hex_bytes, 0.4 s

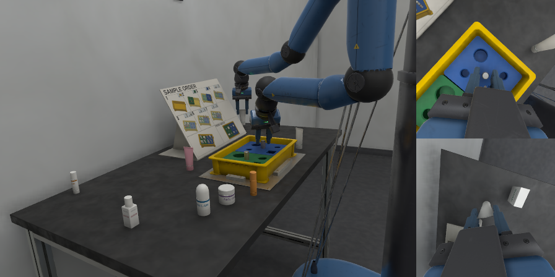R 158 301 1600, 1 98 18, 99 1 -11, 35. L 177 310 1084, 1 87 50, 100 0 -2, 27. Base. Camera 1167, -2 26 96, 100 6 0

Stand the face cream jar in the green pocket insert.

6777D44348347F96A1FFF5F569858F86F742712A56800800800
